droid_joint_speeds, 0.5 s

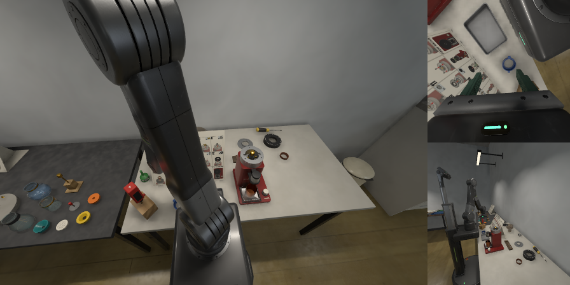R joints -41 22 135 -2 23 162, 262 87 200, 1 -1 -100, -88 47 -1, 78. Torso joints 535. Base. Camera -90 -6 816, 69 -6 -72, -8 -100 0

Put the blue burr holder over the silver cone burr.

[-0.35, 0.74, 0.00, -0.17, -0.73, 0.36, 0.29, 0.000, 0.000, 0.000, 0.000]
